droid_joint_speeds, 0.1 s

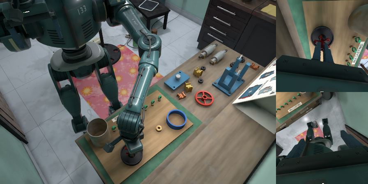R joints 135 37 -81 119 -40 101 -90, 244 -109 420, 0 0 -100, 0 -100 0, 110. L joints 86 6 -97 48 92 -82 -49, 590 53 98, 0 0 -100, -100 3 0, 9. Torso joints 435. Base. Camera 842 -41 808, -54 26 -80, 43 90 1

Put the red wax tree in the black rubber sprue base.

[-0.01, 0.00, 0.00, -0.01, -0.01, 0.00, -0.01, 0.00, -0.05, 0.00, 0.01, -0.02, -0.04, 0.03, -0.31, 0.94, -0.001, 0.000, 0.000, 0.00]
